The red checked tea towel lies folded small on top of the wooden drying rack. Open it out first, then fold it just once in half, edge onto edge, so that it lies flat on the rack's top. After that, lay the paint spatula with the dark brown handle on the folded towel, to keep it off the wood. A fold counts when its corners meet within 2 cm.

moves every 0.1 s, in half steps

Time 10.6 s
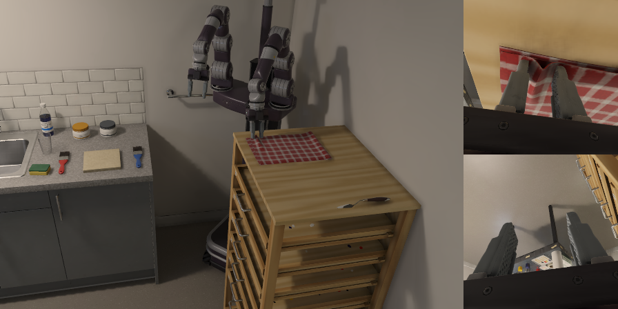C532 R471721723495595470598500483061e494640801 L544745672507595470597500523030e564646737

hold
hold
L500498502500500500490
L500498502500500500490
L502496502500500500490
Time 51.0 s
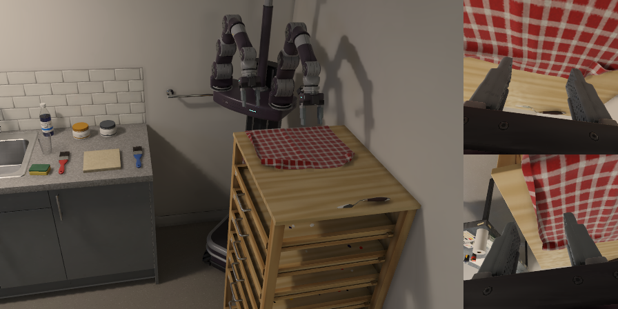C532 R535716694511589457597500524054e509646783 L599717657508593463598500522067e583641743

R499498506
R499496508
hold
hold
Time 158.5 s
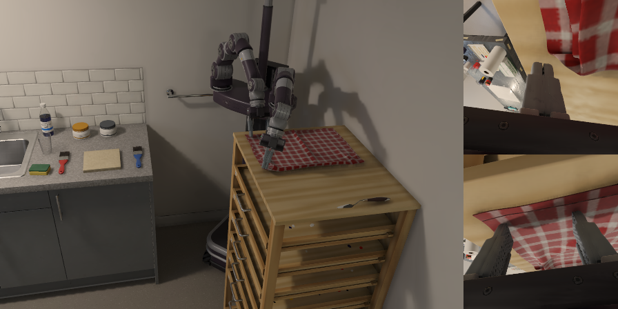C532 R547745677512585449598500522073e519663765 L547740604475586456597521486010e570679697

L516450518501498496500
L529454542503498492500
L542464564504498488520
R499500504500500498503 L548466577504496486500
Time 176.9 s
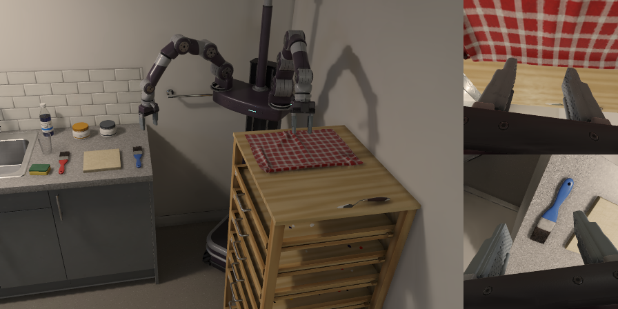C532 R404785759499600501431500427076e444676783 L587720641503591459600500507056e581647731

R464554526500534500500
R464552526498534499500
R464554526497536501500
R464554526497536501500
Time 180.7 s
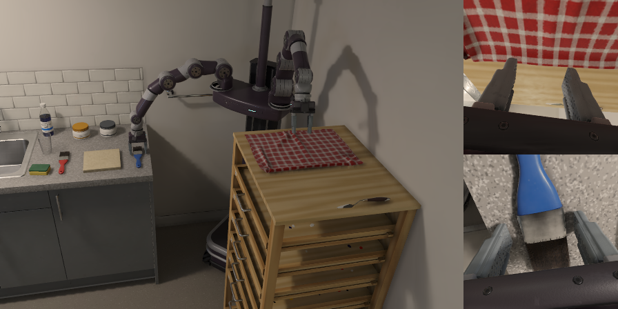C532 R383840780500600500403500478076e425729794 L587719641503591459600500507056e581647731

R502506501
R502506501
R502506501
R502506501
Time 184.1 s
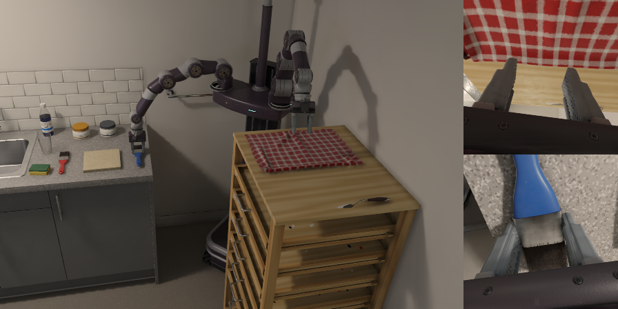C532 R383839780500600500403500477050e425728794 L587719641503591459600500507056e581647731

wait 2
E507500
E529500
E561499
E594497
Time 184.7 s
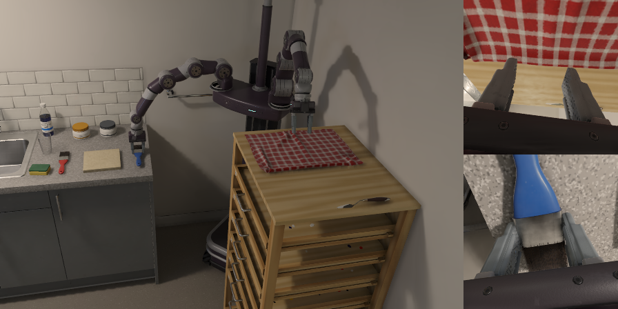C532 R383839780500600500403500477050e425728794 L587719641503591459600500507056e581647731

E621496
E635496
E637496
E623496
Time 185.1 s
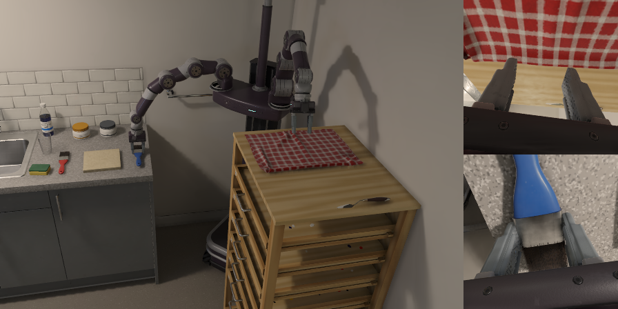C532 R383839780500600500403500477050e425728794 L587719641503591459600500507056e581647731

E597497
E561498
hold
hold
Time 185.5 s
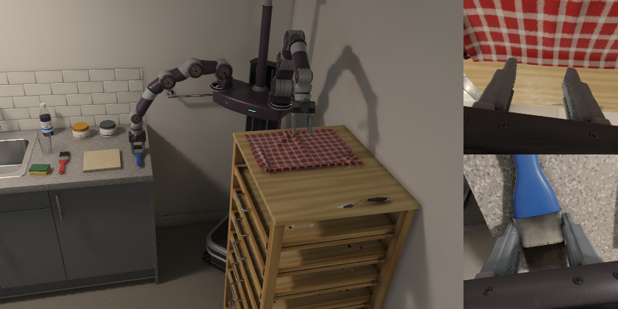C532 R383839780500600500403500477050e425728794 L587719641503591459600500507056e581647731

hold
hold
hold
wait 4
R502492501 L499498502
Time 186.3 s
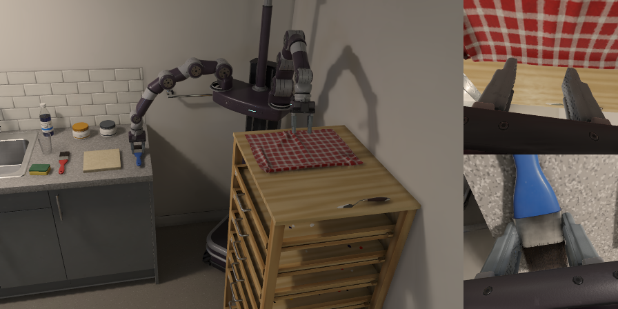C532 R383839780500600500403500477050e425728794 L587719641503591459600500507056e581647731

R502472501 L482498501496502501500
R502450501 L460496498490506503500
R502428501499500498500 L439496498487508506500
R504414499499498498500 L425494498485510506500
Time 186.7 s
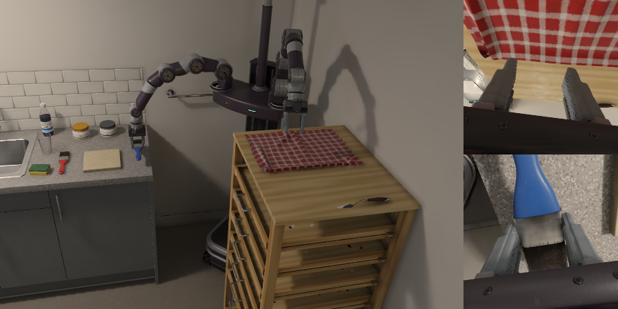C532 R382827780499600500403499477050e425718794 L576719640499588453600502503056e579646733

R509410487499492498500 L417494500484510509500
R516412475501484498500 L413494501482510509500
R520412461501476498500 L412494505482512511500
R526418451499470498500 L411494508484512511500
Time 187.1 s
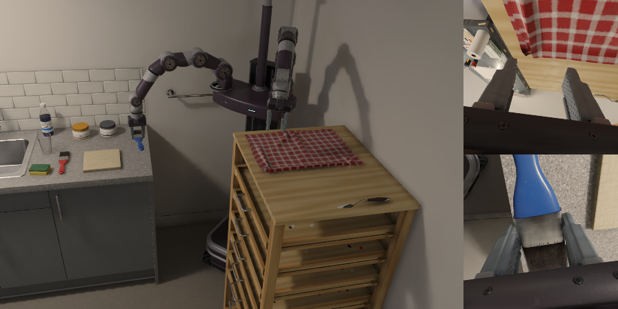C532 R385811775500600500406500466050e428701791 L559718640491582443600507495056e575645737

R529424446499468498500 L414494511485512512500
R530426442500466500500 L413494516483512515500
R530428442500466500500 L413492522483512515500
R531426440498464499500 L412492528484512517500
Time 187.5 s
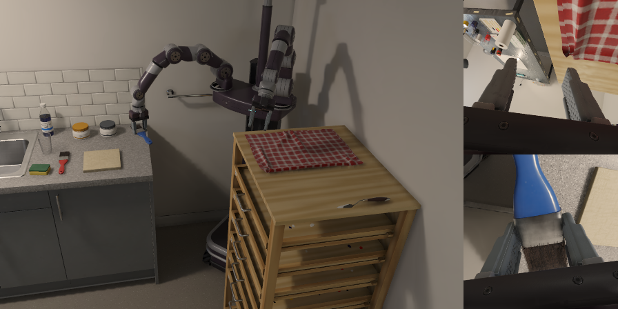C532 R391793761499600499419499442050e435688785 L538717644478572434597516484056e571645740

R534426441496464499500 L416494533484512519500
R533424439494464502500 L415492540485510521500
R535424439493466504500 L417492546485510523500
R534428441489468505500 L423492546485510523500
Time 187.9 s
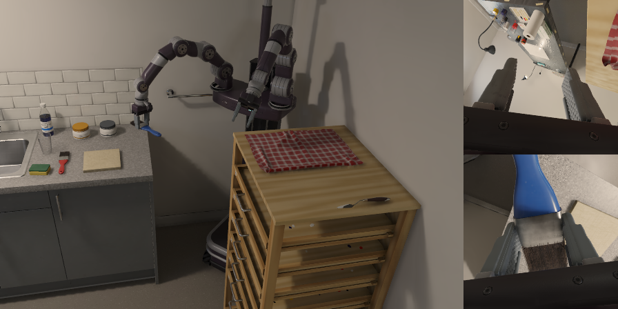C532 R397779750498600495434495425050e444677782 L522716650465561429594526477056e569645745

R528448459490478503500 L449492533488508516500
R518466476494488500500 L464494527493508512500
R512476482496490501500 L471498522499506511500
R510480483494492502500 L474498518498506509500
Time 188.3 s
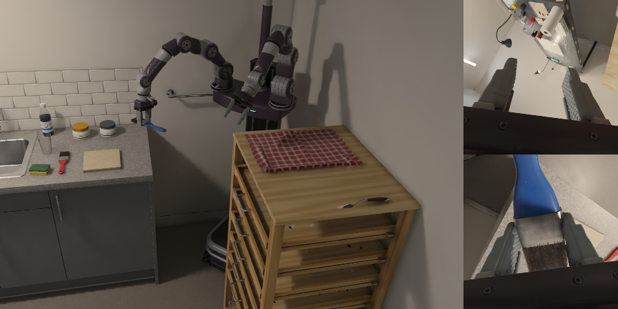C532 R401771743497599490444490417050e448672781 L513715656456553427590534471056e568647748

R512480484494492502500 L479498516498504507500
R513478486496492501500 L482498517498504507500
R515476486496492501500 L482496519496504507500
R520464474490486503500 L471494529493506512500
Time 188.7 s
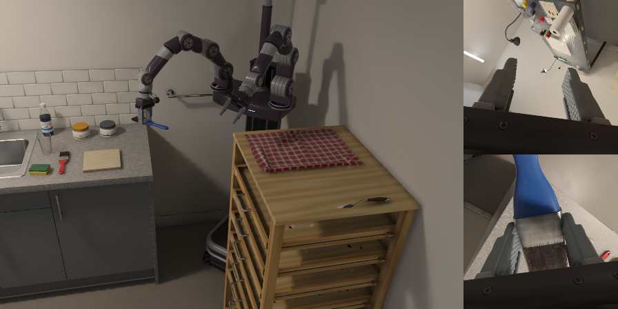C532 R404766739497599485451486414050e451669781 L507715660451548427586538467056e568647749

R530446457485478506500e511486501 L448494545491510519500e494512510
R537432446481474507500e536464505 L437494557490512525500e487508506
R540426443481472507500 L436492563493514527500e482502501
R540426443481472507500e517480502 L443492565493516527500e478494496
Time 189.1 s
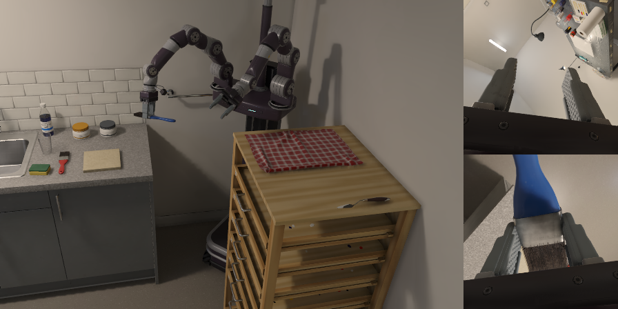C532 R411752727496596472469472409050e458662782 L494714671437534430575550457056e565648751

R540428441481470507500e533478508 L448496566495518526500
R540426443479470508500e531476508 L454496567497520526500
R542426443479472506500e527478507 L465496568499524525500e484504496
R543428447478472504500e524482506 L477498568500526523500e488502493
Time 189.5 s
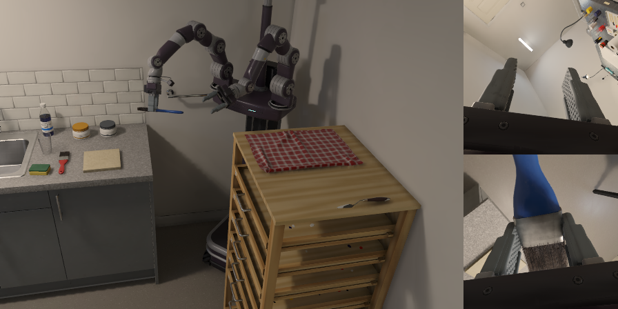C532 R420737715498591458490458410050e465657784 L485713685423519439558561446056e562648750

R546432450478472504500e521484507 L485500566501526518497e493506496
R548436456478472502500e519486507 L489500565501528518500e495508495
R550438457475474501500e517488510 L493502566501528518500e493508491
R552442461475474499500e513490509 L495502566502528516500
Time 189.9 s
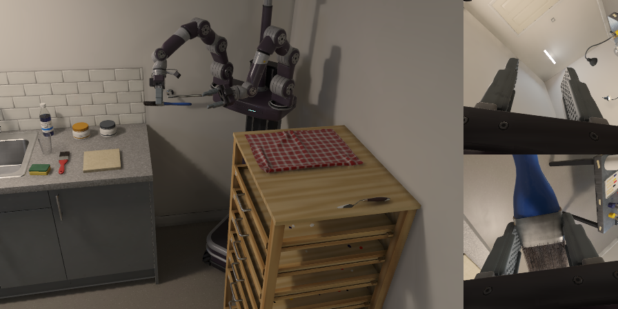C532 R430724705507582443508443418050e470653785 L482714699411509455538568438053e561649750

R553446467474474497500e510492506 L495502566502528516500
R546452473478476496500 L496500559502526514500
R537460477482480497500 L497500549501522512500
R525472485487488497500 L499500534500514508500
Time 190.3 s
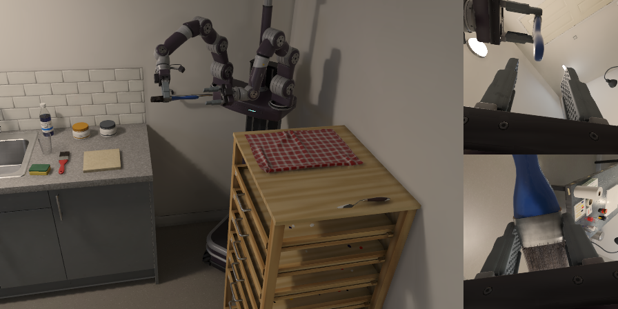C532 R439715699518573434519432430050e472652786 L481714710404501471521572434053e559652748

R513486494
hold
hold
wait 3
L504498499
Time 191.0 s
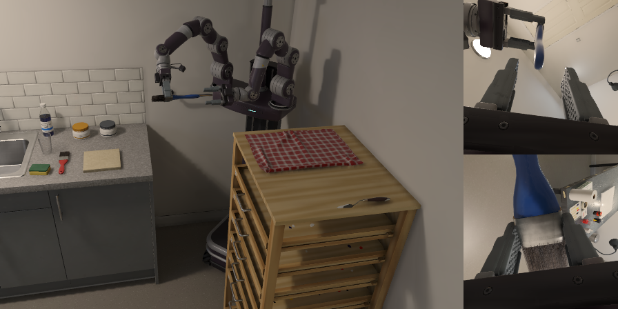C532 R439714699519572433519430431050e472652787 L481714711404500472520572433053e559652748

L506498498
hold
R502498501
hold
L501498502500502500496
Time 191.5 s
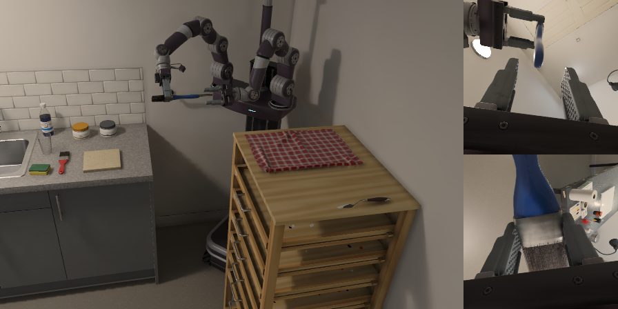C532 R439715699519572433519430431050e472652787 L481714711404500472520572433053e559652748

L487498499
L474498497501500502496
L467498494
L464498495500500500497
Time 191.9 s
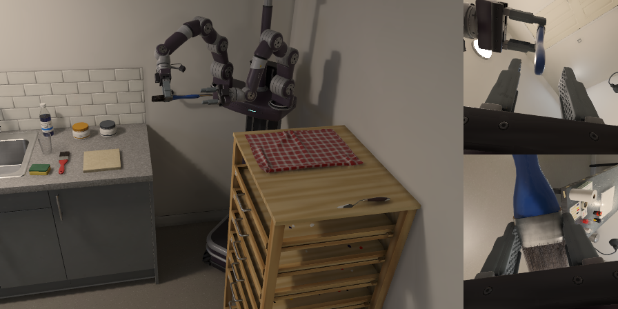C532 R439715699519572433519430431050e472652787 L476714710404499473519572433047e556653746

L465498495
L468496496
L470496496
L472498497
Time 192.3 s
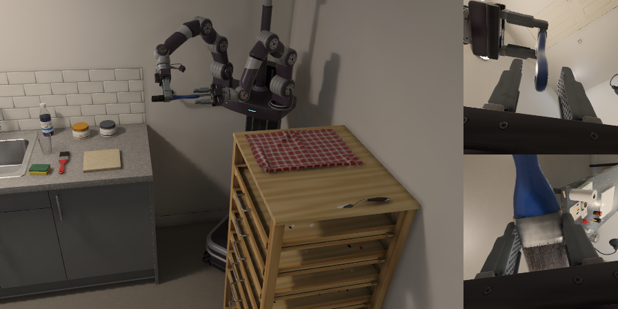C532 R439715699519572433519430431050e472652787 L468714708404500473519572433044e552655746

L485498498
L496498501500500500497
hold
L505498503500500500497
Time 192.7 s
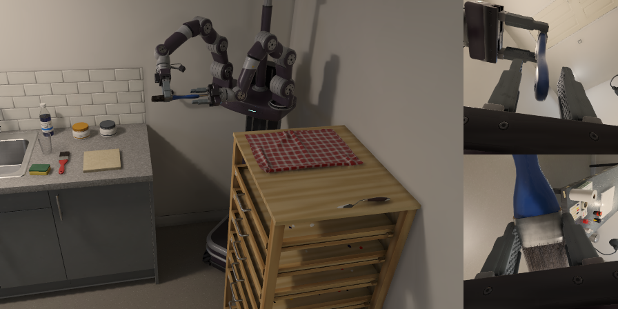C532 R439715699519572433519430431050e472652787 L465714708404500473519572433044e551655745

L505498503500500500497
L502498501
hold
hold
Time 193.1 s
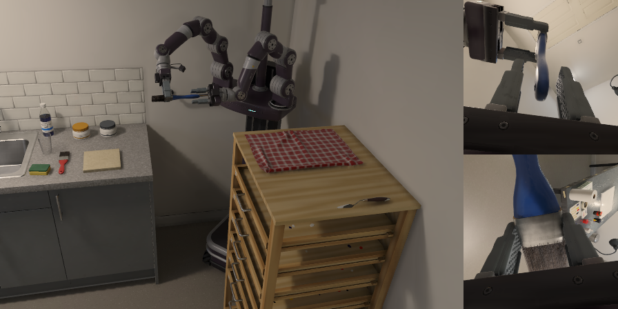C532 R439715699519572433519430431050e472652787 L466713708404500473519572433041e551655745

hold
L501496498500500500485
L498492492500500500460
hold
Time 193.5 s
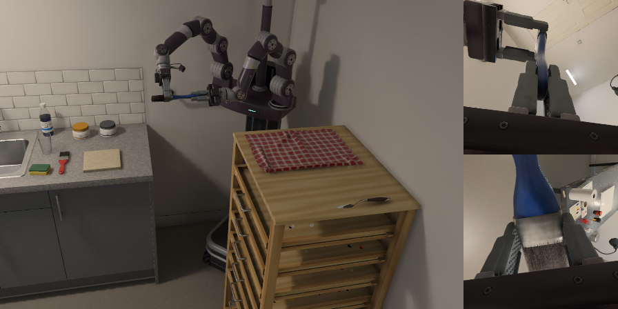C532 R439714699519572433519430431050e472652787 L465713707404500473519572433014e551655745

hold
hold
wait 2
R505500503501498502525
hold
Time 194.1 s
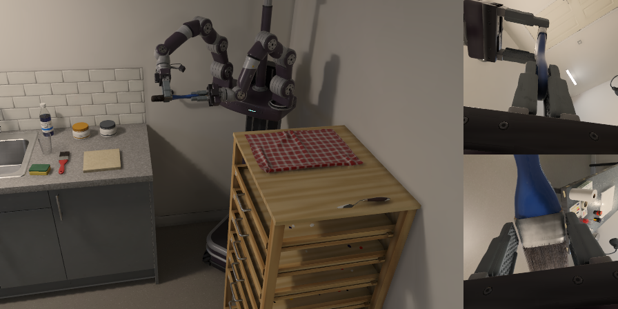C532 R439715699519572433519430431073e472652787 L465713707404500473519572433014e551655745

hold
R503498503
hold
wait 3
R498482517
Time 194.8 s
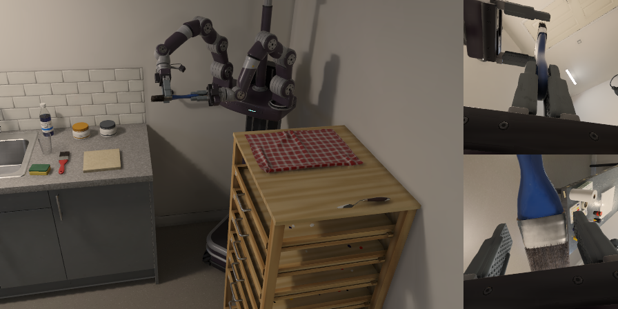C532 R439714699519572433520431431075e472652787 L465713706404500473519572433014e551655745

R494466533
R494460537
R494464533 L506498500
R498478521 L519496478502490501500
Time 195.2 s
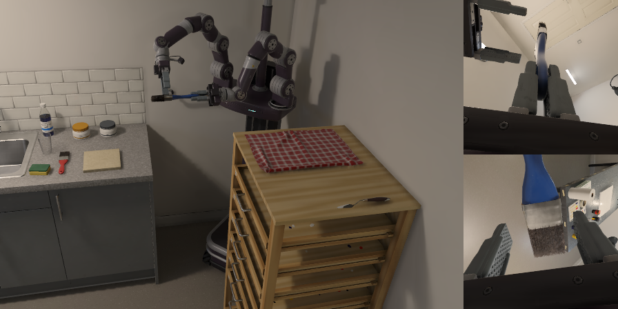C532 R437707706519572433520430431075e474649792 L466713706404500472520572434014e551655745

L534496451505480503500
L547496429505472505500
R504498499 L554496419507468504500
L560496415509464504500
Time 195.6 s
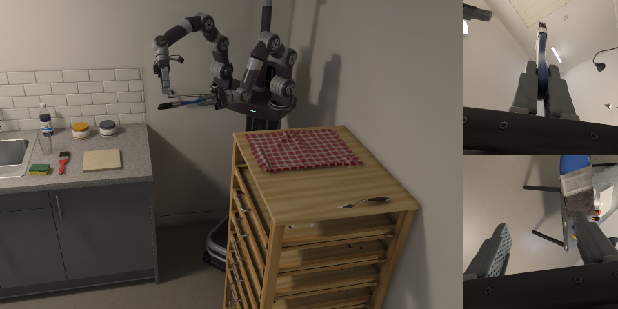C532 R437707706519572433520431431075e474648792 L475712690412500452531576443014e553654743

L562494417509464504500
L565494418507464504500
L568494417508464506500
L571494418510466508500
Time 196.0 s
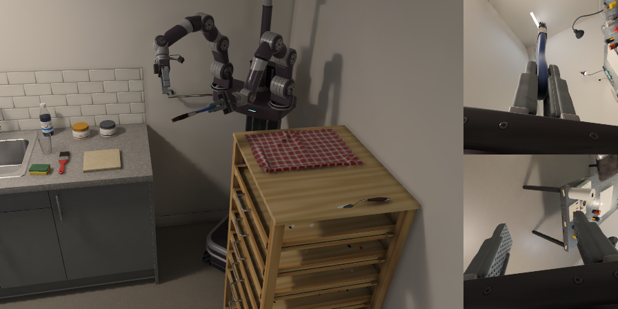C532 R437706706519572433520430431075e474648792 L489712672427501432541581458014e557654741

L573494420510468508500
L577496425510470508500
L584494427511470509500
L585494431509472512500
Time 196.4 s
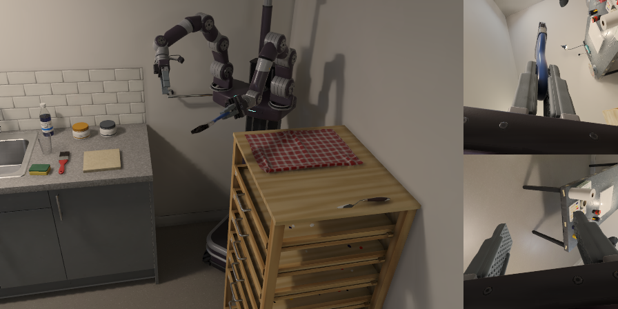C532 R437707706519572433520431431075e474648792 L506711656443504418543586474014e560653738

R503498503 L588494434509474512500
L588494436509476512500
L588496436509476512500
L588496436512476513500
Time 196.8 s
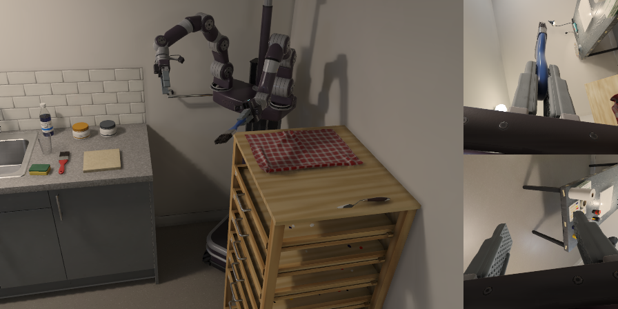C532 R437707706519572433520431431075e474648792 L522711644456506410540591486014e565653735

L589494438510476514500
L589494440509476512500
L590496442509476512500
L592496444509476512500
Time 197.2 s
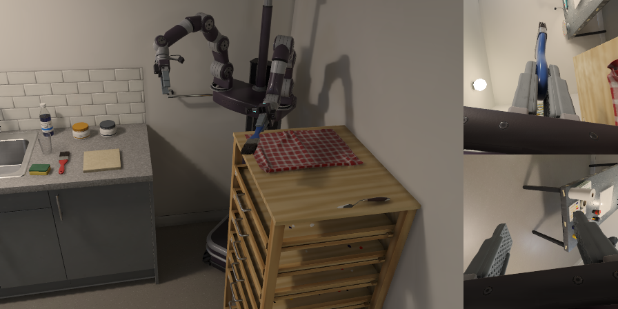C532 R437707706519572433520431431075e474648792 L543710628473510404531595502014e570654731

L592496450509476512500
L597496455508476512500
L599496460508476512500
L600496464508478512500
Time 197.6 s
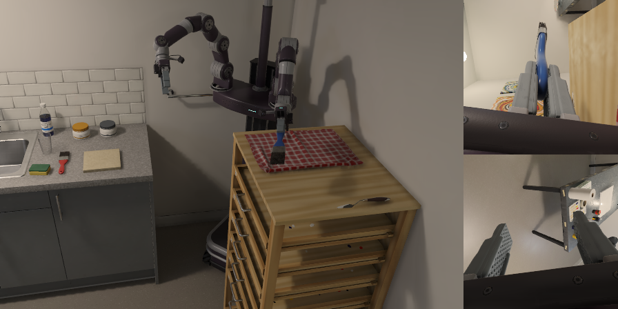C532 R437707706519572433520431431075e474648792 L561710619487515402523597511014e575655727

L601496468505478511500
L604496471505478511500
L605498475505478511500
L603496476505478511500
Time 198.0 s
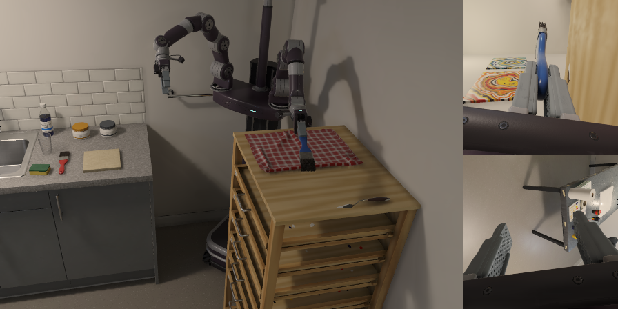C532 R437707706519572433520431431075e474648792 L586710612502519402511598519014e581656724

L603496476505478511500
L602496478505478511500
L604498478505478511500
L603502476507480509500
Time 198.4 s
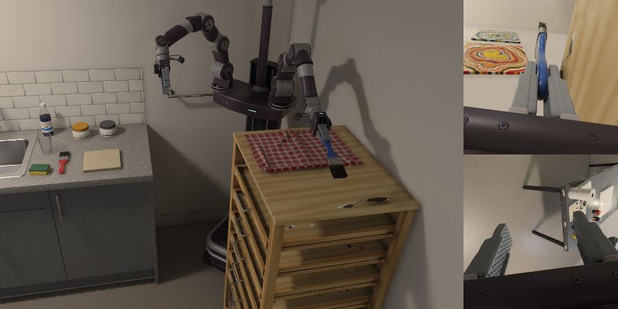C532 R437707706519572433520431431075e474648792 L605710607514524404500597524014e587658720

L601504476508480508500
L602508478510480508500
L602514478510482508500
L598518479512484505500
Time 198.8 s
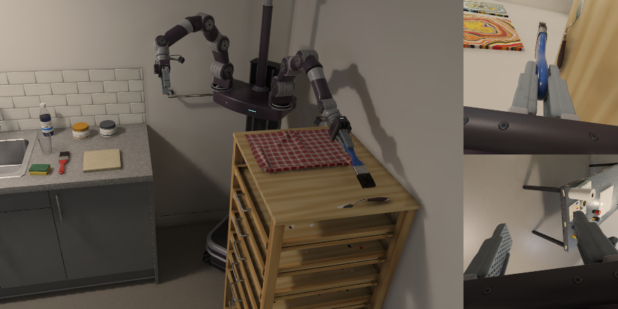C532 R437707706519572433520431431075e474648792 L630714600526534410490594533014e595663714

L594520480512486505500
L581518484511488503500
L561514489509490502500
L536506496
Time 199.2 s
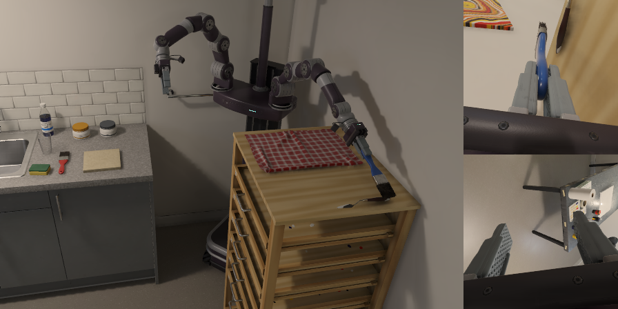C532 R438706706519572433520431431075e474648792 L644718597532542415485591539014e602671708

L513498503500498500500
hold
hold
hold
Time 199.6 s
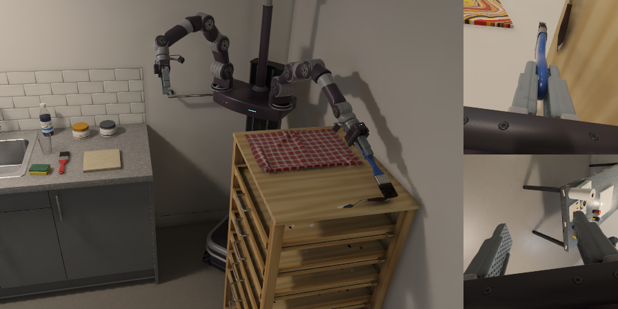C532 R437707706519572433520431431075e474648792 L646718597533542416484591539014e602672707

hold
hold
L497496503
Re495488497
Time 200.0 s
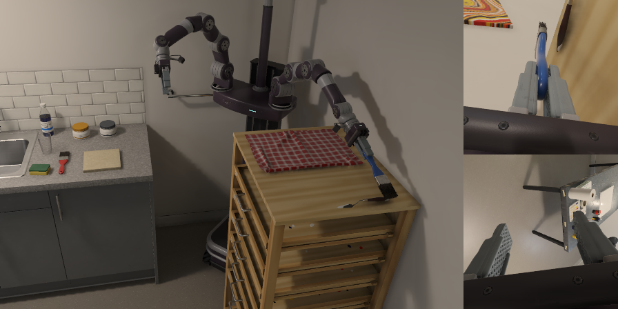C532 R438706706519572433520431431075e474648792 L645718596533542416484591539014e602672707

hold
hold
hold
L502508501
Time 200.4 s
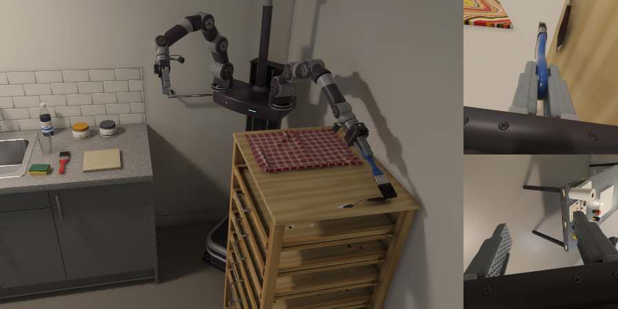C532 R437707706519572433520431431075e474647792 L645718596533542416484591539014e602672707

L506520498
L505524496
L503520497498500499500
L501514502
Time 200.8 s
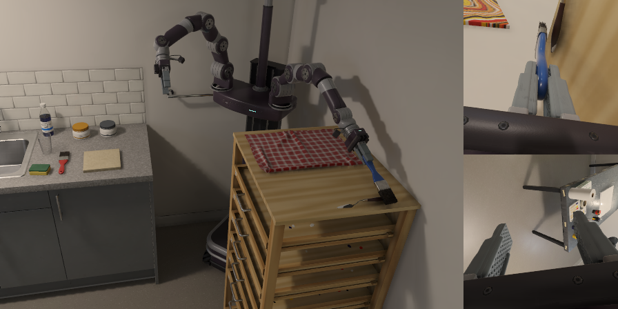C532 R438707706519572433520431431075e474647792 L646724595533542415484591539014e603675705

L501508504
L499506504
L499506504
L499502504
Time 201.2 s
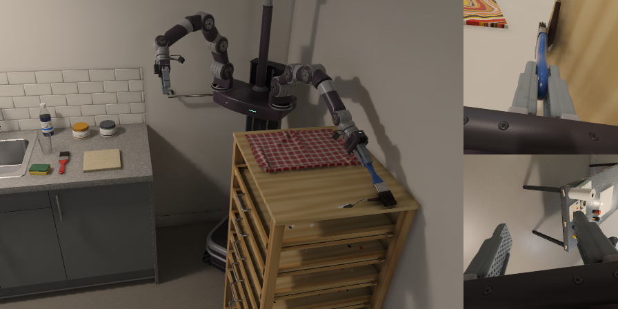C532 R437707706519572433520431431075e474647792 L646726595533542415485591539014e603677705

hold
hold
hold
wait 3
L500494506
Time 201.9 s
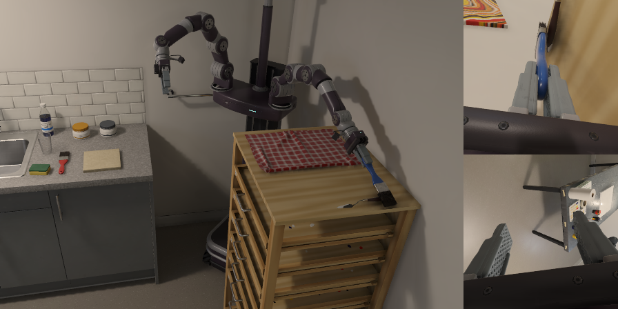C532 R437707706519572433520431431075e474647792 L646726595533542415484591539014e603677705

hold
hold
hold
L495498514
L494498524500500500500
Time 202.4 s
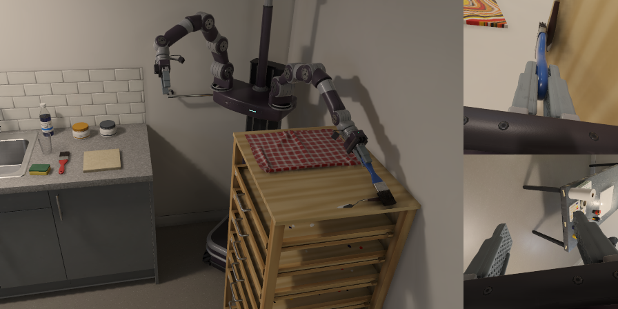C532 R437707706519572433520431431075e474647792 L646726597533542415485591539014e603676705

L491498529502500499500
L492496531
L490496530
L491498529502500501500
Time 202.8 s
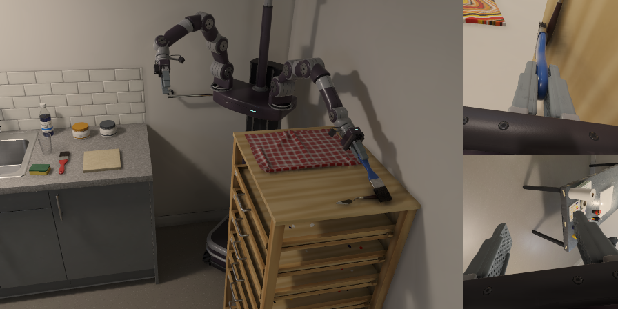C532 R437707706519572433520431431075e474647792 L644726602533542416485591539014e602671709

L491494529502500501500
L490494532
L488494530502500501500
L488494530
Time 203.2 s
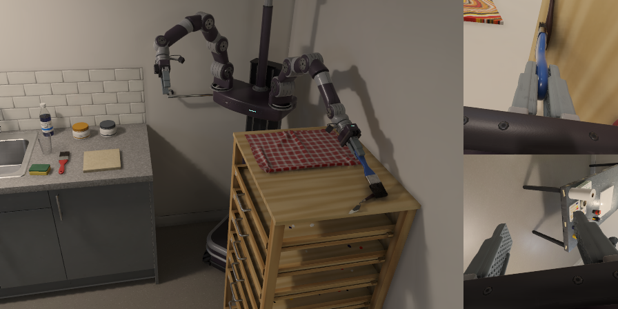C532 R437707706519572433520431431075e474647792 L641725608533544416484590541014e600667713

L488496530502502499500
L488496530
L487496528502500501500
L487496527502500501500
